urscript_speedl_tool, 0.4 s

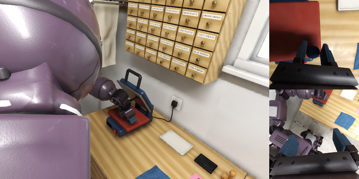R -128 115 381, 4 80 60, 97 12 -22, 94. L 38 596 758, 40 89 21, 44 1 -90, 39. Camera 1529, 4 47 88, 100 -9 0

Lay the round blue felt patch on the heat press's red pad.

speedl(in_tool([0.000, 0.000, 0.000, 0.00, 0.00, 0.00]), a=5) # right
rq_move(0) # right
speedl(in_tool([-0.012, -0.168, 0.030, 0.02, 0.01, -0.05]), a=5) # left
rq_move(164) # left
